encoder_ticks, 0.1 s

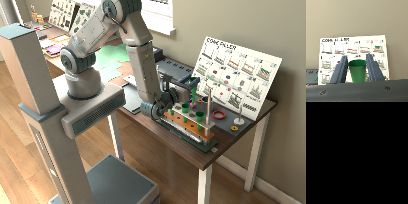R joints 88 45 -1 126 -84 -93 8, 292 -405 287, 100 -7 7, -7 -100 3, 34. Torso joints 540. Base. Camera -469 -913 832, 59 57 -58, 66 -75 -7
3047,2559,2039,3480,1097,986,2134,34,540,0,0,2048

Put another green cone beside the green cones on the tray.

3073,2606,2036,3445,1075,945,2137,31,540,0,0,2048
